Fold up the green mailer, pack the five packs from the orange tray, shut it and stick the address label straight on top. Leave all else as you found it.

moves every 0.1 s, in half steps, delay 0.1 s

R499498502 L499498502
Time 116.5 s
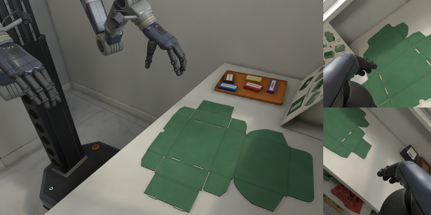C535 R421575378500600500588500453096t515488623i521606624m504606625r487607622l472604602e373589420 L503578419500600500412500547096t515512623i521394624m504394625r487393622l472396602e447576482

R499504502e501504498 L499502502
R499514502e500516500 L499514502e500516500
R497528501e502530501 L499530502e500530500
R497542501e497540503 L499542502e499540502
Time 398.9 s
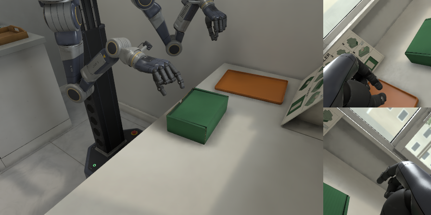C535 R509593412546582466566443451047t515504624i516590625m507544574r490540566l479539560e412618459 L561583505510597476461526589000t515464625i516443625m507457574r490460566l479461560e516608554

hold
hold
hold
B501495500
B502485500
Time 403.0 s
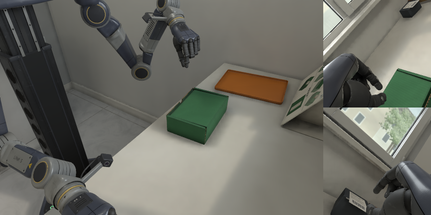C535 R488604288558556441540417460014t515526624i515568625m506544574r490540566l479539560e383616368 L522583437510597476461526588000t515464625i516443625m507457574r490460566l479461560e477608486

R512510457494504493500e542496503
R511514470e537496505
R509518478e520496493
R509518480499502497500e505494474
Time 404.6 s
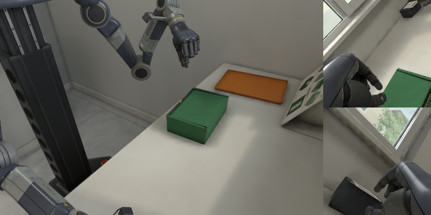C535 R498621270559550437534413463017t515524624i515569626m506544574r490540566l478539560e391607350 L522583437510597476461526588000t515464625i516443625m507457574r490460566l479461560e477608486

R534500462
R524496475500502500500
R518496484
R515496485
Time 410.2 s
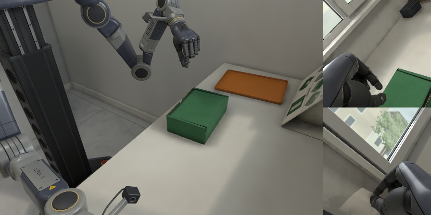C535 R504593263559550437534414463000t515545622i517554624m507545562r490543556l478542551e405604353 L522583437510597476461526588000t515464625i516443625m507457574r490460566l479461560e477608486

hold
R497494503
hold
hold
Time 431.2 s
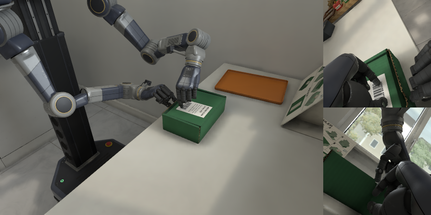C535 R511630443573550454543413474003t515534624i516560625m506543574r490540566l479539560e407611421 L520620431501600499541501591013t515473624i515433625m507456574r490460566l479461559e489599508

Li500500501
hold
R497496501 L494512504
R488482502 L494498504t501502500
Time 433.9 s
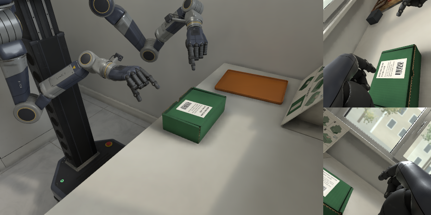C535 R486597413557576470568435465062t515494625i515599625m506543574r490540566l479539560e373618427 L532592463502598479493521598062t515506624i515401625m507456574r490460566l479461559e485602523

R465460418507492514500 L514466560492468499500
R467462425505492513500 L511468555494472499500
R478476456 L506478533496484500500
L502492512498494499500
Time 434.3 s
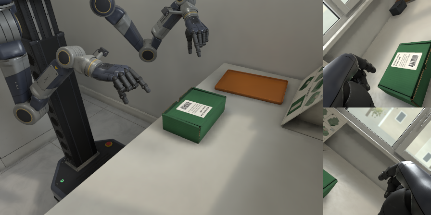C535 R480590398552582476574442466062t515494625i515599625m506543574r490540566l479539560e377618423 L535586474507597475475526593062t515506624i515401625m507456574r490460566l479461559e483603526

L499498502
hold
hold
hold
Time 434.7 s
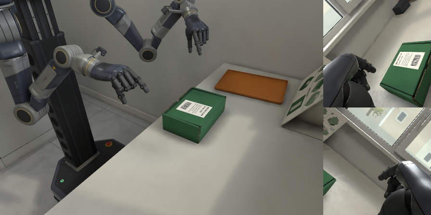C535 R480590399552582476574442466062t515494625i515599625m506543574r490540566l479539560e378618423 L535586474507597475474526593062t515506624i515401625m507456574r490460566l479461559e483603526

hold
L498500499
hold
hold
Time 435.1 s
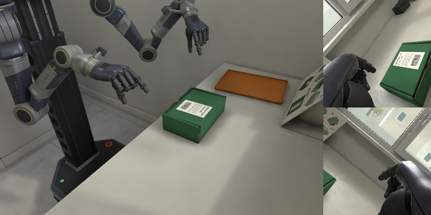C535 R480590399552582476574442466062t515494625i515599625m506543574r490540566l479539560e378618423 L535586474507597475474526593062t515506624i515401625m507456574r490460566l479461559e483603526

hold
hold
hold
hold
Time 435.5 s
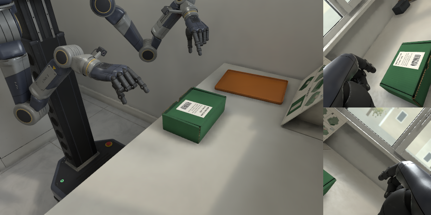C535 R480590399552582476574442466062t515494625i515599625m506543574r490540566l479539560e378618423 L535586474507597475474526593062t515506624i515401625m507456574r490460566l479461559e483603526

done
